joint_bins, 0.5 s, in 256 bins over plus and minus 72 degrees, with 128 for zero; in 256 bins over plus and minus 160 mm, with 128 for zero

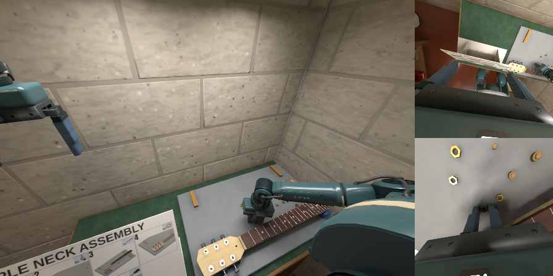R joints 30 68 -66 109 -121 65 -110, 335 -337 27, 1 2 -100, -46 -89 -2, 21. L joints 122 42 -92 99 117 -106 60, 414 184 488, 0 0 -100, 0 -100 0, 110. Torso joints 483. Base. Head -22 32. Camera 112 -33 650, 79 -32 -53, -37 -93 0

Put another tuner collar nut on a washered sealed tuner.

128 128 128 128 128 129 128 18 128 128 128 128 128 128 128 255 128 128 128 128 128 128
